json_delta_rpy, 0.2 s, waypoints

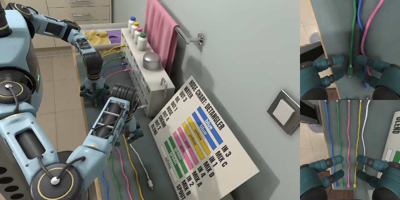R 363 -262 907, 0 0 -100, 100 0 0, 24, tips 19 -20 109, 19 20 109, -19 20 109, -19 -20 109. L 325 86 806, 0 2 -100, 99 -16 0, 23, tips 19 20 109, 19 -19 110, -19 -20 109, -19 20 109. Base. Camera 224 -723 1590, 31 65 -69, 93 -34 10

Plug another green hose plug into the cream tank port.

{"right": {"position": {"x": 0.0, "y": 0.1, "z": 0.0}, "thumb": {"thumb_x": 0.0, "thumb_y": -0.4, "thumb_z": 0.0}, "index": {"index_x": 0.0, "index_y": 0.6, "index_z": -0.5}, "middle": {"middle_x": 0.0, "middle_y": 0.4, "middle_z": -0.1}, "ring": {"ring_x": 0.0, "ring_y": -0.6, "ring_z": -0.8}}, "left": {"position": {"x": -0.3, "y": 1.4, "z": -6.4}, "thumb": {"thumb_x": 0.0, "thumb_y": 0.0, "thumb_z": -0.1}, "index": {"index_x": 0.0, "index_y": -0.1, "index_z": -0.1}, "middle": {"middle_x": 0.0, "middle_y": 0.1, "middle_z": 0.3}, "ring": {"ring_x": 0.0, "ring_y": 0.1, "ring_z": 0.3}}, "base": {"forward": -0.1, "left": 0.0, "turn_left": 0.0}}
